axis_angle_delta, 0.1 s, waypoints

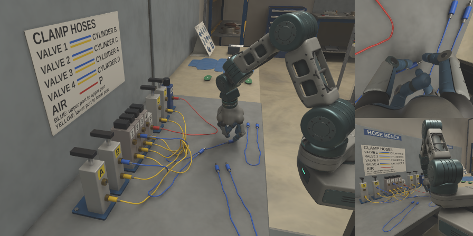R 416 -121 35, -11 -18 -98, -84 54 0, 17, tips 0 -18 158, 41 0 158, 0 18 157, 23 0 99. Base. Camera 407 831 606, 22 -86 -46, -97 -24 -1

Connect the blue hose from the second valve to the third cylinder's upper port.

position: 0.0 0.0 -1.2; rotation: -0.35 0.94 -0.01 0.4; gripper: 1.8; thumb: 0.0 -0.1 -0.1; index: 0.0 0.0 0.0; middle: 0.0 0.0 0.0; ring: 0.0 0.0 0.0
base: 0.0 0.0 0.0
